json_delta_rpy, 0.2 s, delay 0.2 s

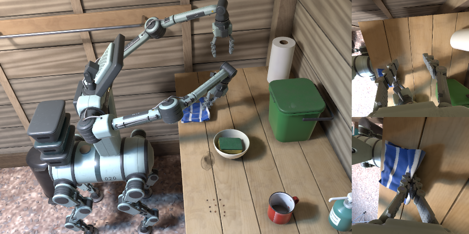R 581 5 872, -41 8 -91, 91 1 -41, 3. L 688 196 1058, 5 9 -99, 99 12 7, 70. Camera 454 -1217 1935, -1 74 -67, 100 -4 -7

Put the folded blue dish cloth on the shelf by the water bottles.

{"right": {"position": {"x": -1.4, "y": -0.3, "z": 5.4}, "rotation": {"roll": 0.0, "pitch": -0.2, "yaw": 0.0}, "grip": 0.00}}
